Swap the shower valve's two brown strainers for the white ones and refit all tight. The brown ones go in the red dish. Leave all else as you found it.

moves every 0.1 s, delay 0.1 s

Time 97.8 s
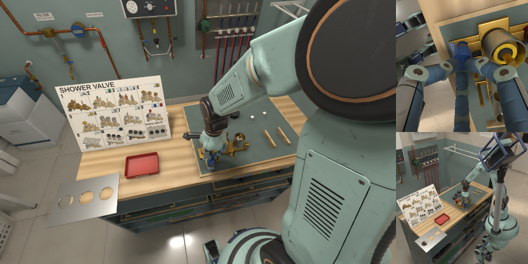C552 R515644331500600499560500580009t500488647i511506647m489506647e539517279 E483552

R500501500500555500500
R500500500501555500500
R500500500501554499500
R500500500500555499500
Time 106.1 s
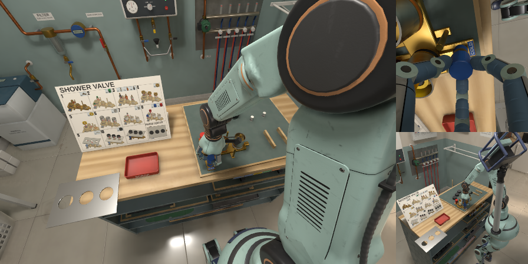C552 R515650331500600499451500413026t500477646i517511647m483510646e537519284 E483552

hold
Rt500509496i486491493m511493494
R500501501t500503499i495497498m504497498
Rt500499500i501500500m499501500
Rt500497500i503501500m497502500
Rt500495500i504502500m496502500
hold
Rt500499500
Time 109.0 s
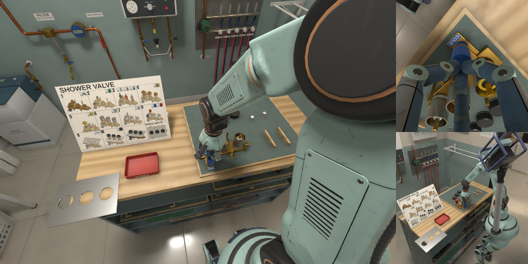C552 R515644331500600500464501593002t500490645i507504644m493503644e539517280 E483552

R500507500
R500508500i502501501
R500508500
R500506499500500500500
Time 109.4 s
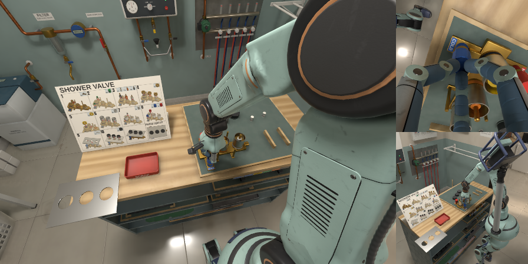C552 R515646332500600499488501599008t500488646i510506646m489505646e538518281 E483552

Rm500501501
Rt500499501i501500501m500501501
hold
Rm500502501
hold
R500507500500496500500i502500501
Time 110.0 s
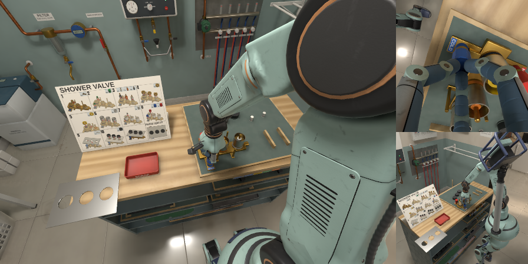C552 R515647332500600500488500599008t500488646i510506646m489506646e538518282 E483552

R500507500500476500500t500498501
R500507500499456500500
R500507500499446500500
R500507500499443500500i502500502m500503502
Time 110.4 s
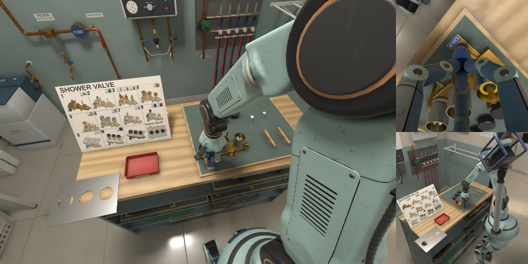C552 R515647332500600500439500579008t500488646i510506646m489505646e538518282 E483552

R500507500500443500500t500498502
R500507500500444501500i503501502
R500507500499444500500m499504502
R500507500499444500500
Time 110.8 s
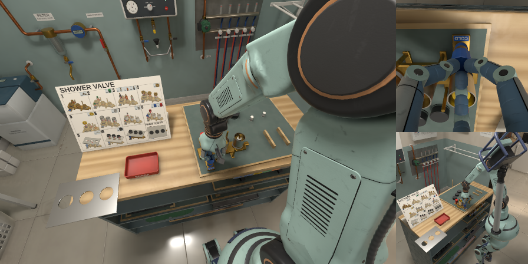C552 R515646332500600500402500519007t500488647i510506647m490505647e538517282 E483552

R499507500499443500500t500497501
R499507500500443501500m499504501
R499507500500442501500
R499507500500448500500t500497502m498505502
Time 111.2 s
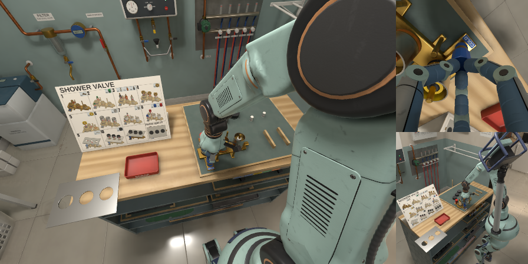C552 R515646332500600500421500439007t500488646i510506646m490505646e538518282 E483552

R499507501499467500500i503501502
R499507501499487500500m498505502
R499507500t500496502i504501502
Rm497505502
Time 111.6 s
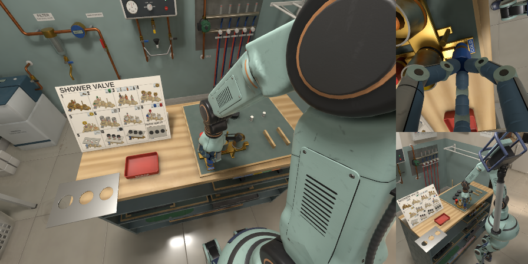C552 R515646332501600500450500413007t500489646i510506647m490506646e538518282 E483552

R499506500
R499500500t500495502
R499495500t500489502i509504502m492507502
R499494500t500478500i517510500m481511500
Rt500487499i511507499m487505499
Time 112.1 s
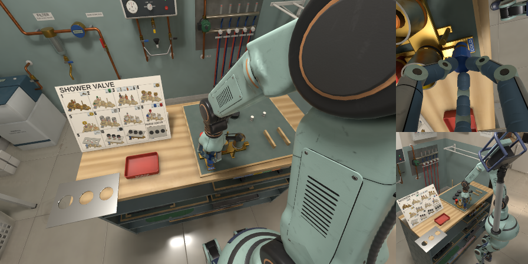C552 R515645331501600499451500413021t500481648i516508648m486511648e539517280 E483552

Rt500495499i506504499m493501499
Rt500502499i501501499
hold
R500501500
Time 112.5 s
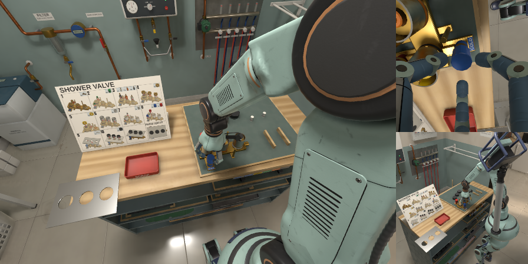C552 R515645331500600499451500413041t500472647i525514647m475514647e539517280 E483552

R500506500
R500511500
R500514500
R500513499
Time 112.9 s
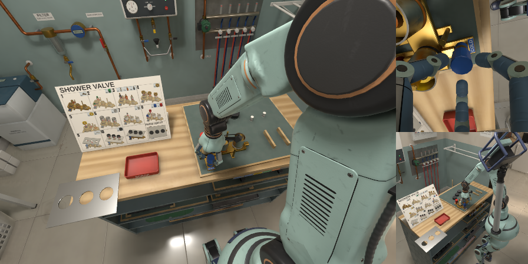C552 R515648331500600499451499413040t500472647i525514647m476514647e538518282 E483552

R500508500
hold
hold
Rt500505500i495498500m505497500
hold
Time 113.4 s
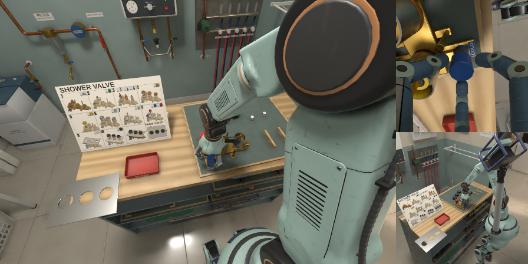C552 R515651331500600499451499413038t500473647i524514647m476514647e537519284 E483552

Rt500505500m505497500
Rt500505500i496497500m505497500
Rt500501500i496497500m505497500
Ri500499500m503498500
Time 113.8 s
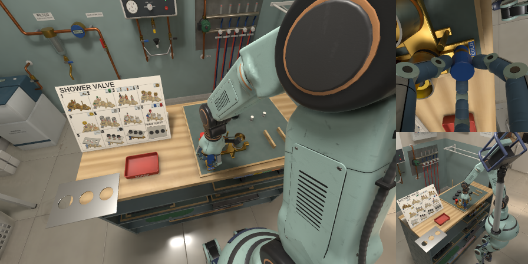C552 R515651331500600499451500413029t500477647i520512647m481511647e537519284 E483552

Rt500506497i493496496m507496496
Rt500512495i487493493m513493493
Rt500516493i482491491m517490490
Rt500515494i483491492m516491491
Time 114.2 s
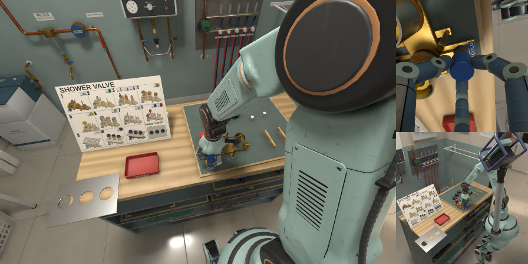C552 R515651331500600499451500413026t500478646i519511646m483510647e537519284 E483552

Rt500514494
hold
Rm515490491
hold
R500498499
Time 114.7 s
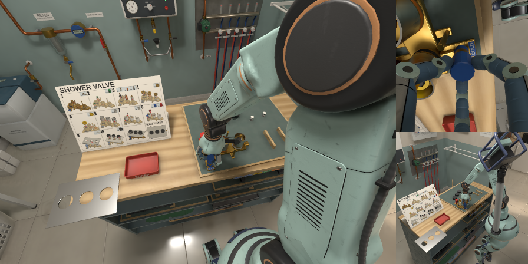C552 R515651331500600499451500413026t500479646i519511646m483510646e537519284 E483552

R500496499
R500496500
hold
hold
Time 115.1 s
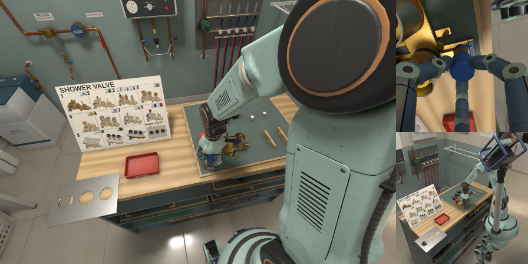C552 R515649331500600499451500413026t500479646i519511646m483510646e537519284 E483552

hold
R500490500
R501479500
R503466500
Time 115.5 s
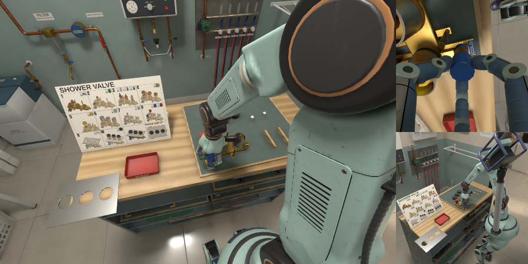C552 R515646331500600499451500413026t500479646i519511646m483510646e539517280 E483552

R509460502500501500500
R528468505500505500500
R549483508500510500500
R559494509500512500500
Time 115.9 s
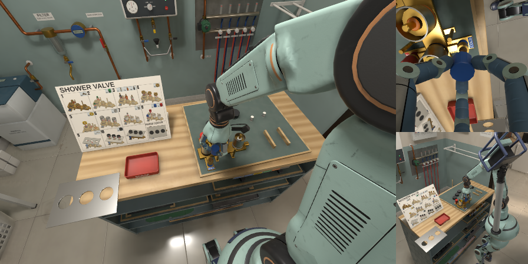C552 R521633333500600500448500415026t500479646i519511646m483510646e544513272 E483552

R562499509500512499500i484490492
R562503509500512499500
R558510509500512499500
R540530506500508499500
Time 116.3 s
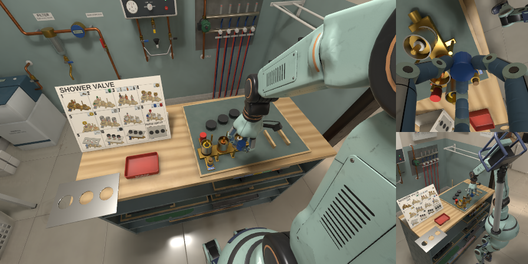C552 R547632336499600500434499425026t500479646i519511646m483510646e548513271 E483552

R521549503
R508554501
R502550499
R500538499500500499500
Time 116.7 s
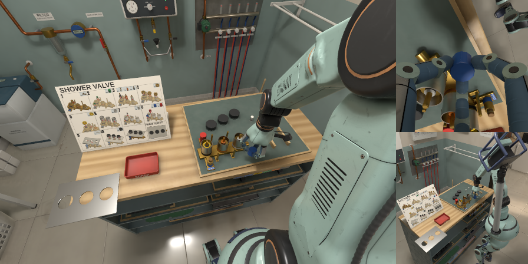C552 R558651338499600499429499430026t500479646i519511646m483510646e552520289 E483552

R500526499
R500513499
hold
hold
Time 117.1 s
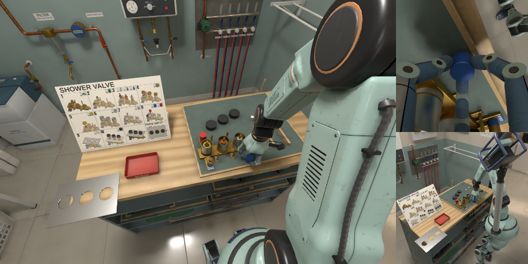C552 R558661338500600499428499430026t500479646i519511646m483510646e552523295 E483552

hold
R500501500t500510496i488492494m511492494
Rt500503499i496497499m504497499
Rt500499500i501501500m499501500
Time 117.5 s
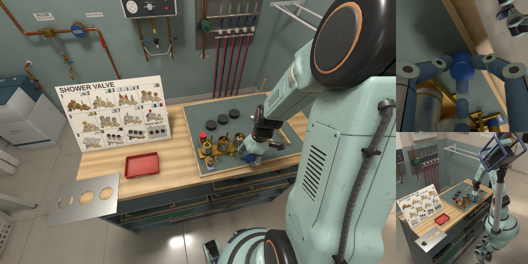C552 R558661338500600499428499430026t500478646i519511646m483510646e552523295 E483552

Rt500497500i503502500m497502500
Rt500495500i504503500m496502500
Rt500493500i506503500m493504500
Rt500496500i503502500m494503500
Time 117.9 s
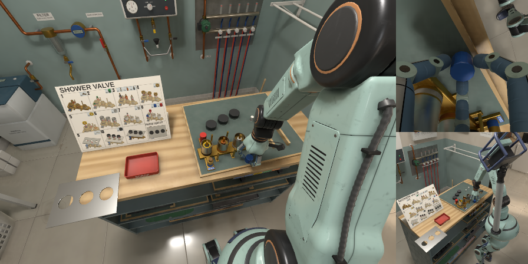C552 R558661338500600499428500430034t500474647i523513647m480512647e552523295 E483552

Rm496502500
R500498500
R499489501
R499477501
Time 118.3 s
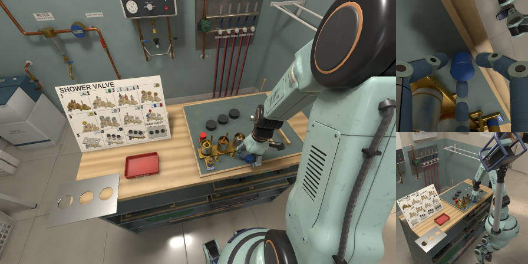C552 R558660338500600499428499430041t500471647i525514647m476514647e552523295 E483552

R500463500
R498453500
R486451498500498500500
R471457496500494500500t500501500m501500500
